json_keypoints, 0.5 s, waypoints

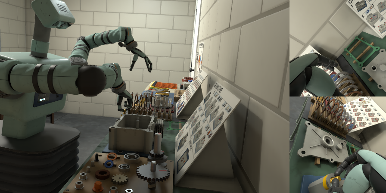R 366 174 961, -1 -1 -100, 47 88 -1, 1, tips 13 28 90, 16 46 92, 6 37 54. L 352 424 1132, 0 0 -100, -99 -16 0, 81, tips 13 10 103, 18 -89 104, 3 -90 105. Camera 741 -872 1241, -26 95 -18, 96 28 6
{"right": {"points": [366.8, 175.8, 1080.8, 360.9, 165.2, 961.0, 370.7, 183.4, 960.7], "thumb": [13.0, 28.1, 90.0], "index": [15.9, 45.6, 92.0], "middle": [5.6, 37.0, 54.0]}, "left": {"points": [352.1, 424.8, 1251.6, 302.5, 416.6, 1131.6, 401.9, 432.3, 1131.6], "thumb": [12.7, 10.3, 103.3], "index": [17.8, -89.0, 104.3], "middle": [3.4, -89.5, 105.2]}}

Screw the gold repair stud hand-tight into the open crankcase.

{"right": {"points": [366.9, 170.7, 1080.1, 356.3, 170.7, 960.2, 376.3, 170.5, 960.1], "thumb": [16.5, 36.0, 87.3], "index": [18.1, 35.0, 85.6], "middle": [5.6, 37.5, 52.9]}, "left": {"points": [352.9, 425.1, 1251.2, 303.3, 417.0, 1131.2, 402.6, 432.7, 1131.3]}}
